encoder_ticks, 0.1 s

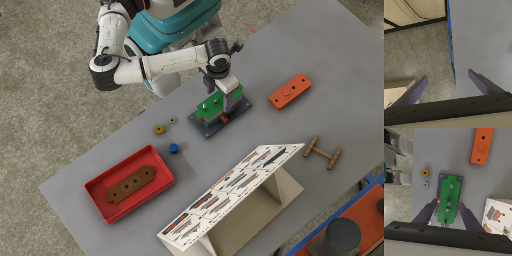R joints 115 41 -101 104 -71 91 -26, 436 -177 1011, 0 0 -100, 100 -5 0, 72. L joints -35 134 26 72 129 -86 4, 493 453 1059, 0 0 -100, 0 -100 0, 128. Torso joints 332. Base. Camera 1082 -727 2562, -36 24 -90, 65 76 -6
3354,2518,903,3233,1243,3087,1755,72,1648,3575,2341,2867,3512,1073,2092,128,332,0,0,2048

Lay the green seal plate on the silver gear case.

3354,2518,903,3233,1243,3088,1755,74,1648,3575,2341,2867,3512,1073,2092,128,332,0,0,2048
